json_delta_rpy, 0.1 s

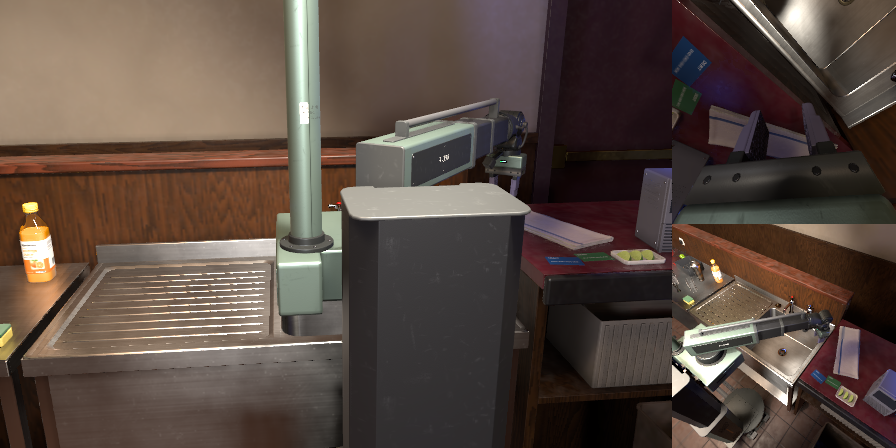R 536 -391 571, 0 1 -100, 58 81 1, 44. Base. Camera -968 207 966, 95 -9 -30, -10 -100 -1

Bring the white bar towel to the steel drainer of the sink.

{"arm": {"position": {"x": -3.5, "y": -20.5, "z": 0.1}, "rotation": {"roll": -0.3, "pitch": -0.3, "yaw": -2.9}}}
